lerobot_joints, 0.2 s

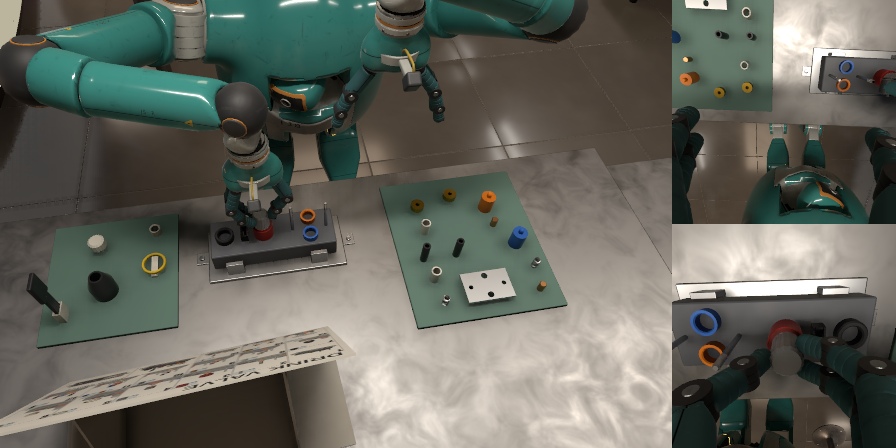R joints 133 66 -85 111 112 -87 161, 451 -121 110, -1 0 -100, 3 -100 0, 17, tips 0 -17 146, 12 17 146, -12 17 146. L joints 139 55 -61 92 -61 115 -12, 431 86 289, 0 0 -100, 0 -100 0, 126, tips 0 75 145, 12 -74 147, -12 -74 147. Torso joints 379. Base. Camera 979 -81 821, -56 9 -82, 16 99 1
{"right_j1.pos": 132.9, "right_j2.pos": 66.0, "right_j3.pos": -85.5, "right_j4.pos": 111.3, "right_j5.pos": 112.2, "right_j6.pos": -87.0, "right_j7.pos": 161.0, "right_grip.pos": 14, "right_thumb_x.pos": 0.0, "right_thumb_y.pos": -17.1, "right_thumb_z.pos": 145.7, "right_index_x.pos": 11.5, "right_index_y.pos": 17.2, "right_index_z.pos": 146.4, "right_middle_x.pos": -11.5, "right_middle_y.pos": 17.2, "right_middle_z.pos": 146.1, "left_j1.pos": 138.7, "left_j2.pos": 54.8, "left_j3.pos": -60.8, "left_j4.pos": 91.6, "left_j5.pos": -60.6, "left_j6.pos": 115.3, "left_j7.pos": -11.7, "left_grip.pos": 100, "left_thumb_x.pos": 0.0, "left_thumb_y.pos": 75.1, "left_thumb_z.pos": 145.4, "left_index_x.pos": 11.5, "left_index_y.pos": -74.1, "left_index_z.pos": 146.5, "left_middle_x.pos": -11.5, "left_middle_y.pos": -74.1, "left_middle_z.pos": 146.5, "t1.pos": 378.9, "forward.pos": 0.0, "left.pos": 0.0, "turn_left.pos": 0.0}

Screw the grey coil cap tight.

{"right_j1.pos": 133.0, "right_j2.pos": 66.1, "right_j3.pos": -85.4, "right_j4.pos": 111.2, "right_j5.pos": 112.3, "right_j6.pos": -87.2, "right_j7.pos": 160.6, "right_grip.pos": 15, "right_thumb_x.pos": 0.0, "right_thumb_y.pos": -18.7, "right_thumb_z.pos": 145.6, "right_index_x.pos": 11.5, "right_index_y.pos": 18.7, "right_index_z.pos": 146.4, "right_middle_x.pos": -11.5, "right_middle_y.pos": 18.7, "right_middle_z.pos": 146.1, "left_j1.pos": 138.7, "left_j2.pos": 54.9, "left_j3.pos": -60.8, "left_j4.pos": 91.7, "left_j5.pos": -60.6, "left_j6.pos": 115.3, "left_j7.pos": -11.7, "left_grip.pos": 100, "left_thumb_x.pos": 0.0, "left_thumb_y.pos": 75.1, "left_thumb_z.pos": 145.4, "left_index_x.pos": 11.5, "left_index_y.pos": -74.1, "left_index_z.pos": 146.5, "left_middle_x.pos": -11.5, "left_middle_y.pos": -74.1, "left_middle_z.pos": 146.5, "t1.pos": 379.0, "forward.pos": -0.2, "left.pos": 0.1, "turn_left.pos": 0.0}
